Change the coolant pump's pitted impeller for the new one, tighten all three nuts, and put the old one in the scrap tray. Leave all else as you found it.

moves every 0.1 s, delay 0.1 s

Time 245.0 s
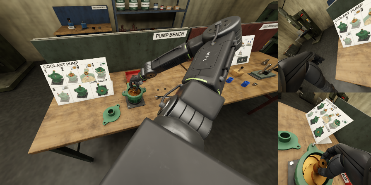C547 R492614365495600493422501562019t512523604i521554605m505554605r491536547l482535543e570526332 L381572280500600500582500442081t513510603i518411604m503410605r489410602l476412586e390535191 E444548

R501500498499553503500
R501500498499558504500
R501499498500551504500
R500499498500535503500
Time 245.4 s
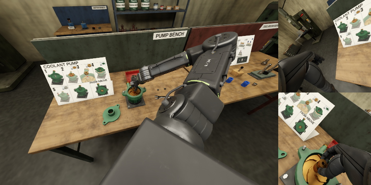C547 R492614365488599495466501594019t512523604i521555605m505554605r491536547l482535543e573536334 L381572280500600500582500442081t513510603i518411604m503410605r489410602l476412586e390535191 E444548

R500499498501520501500
R500499498500512501500
R500500499500509500500
R500500499500508500500
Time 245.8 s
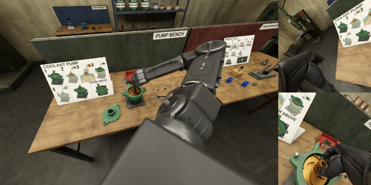C547 R493614365484599500500500600019t511523604i521554605m505554605r491536547l482535543e570543337 L381572280500600500582500442081t513510603i518411604m503410605r489410602l476412586e390535191 E444548

R500499499500508500500
R500499498500508500500
R500499499500508501500t505515496i497490497m500495499
R500500499500508501500
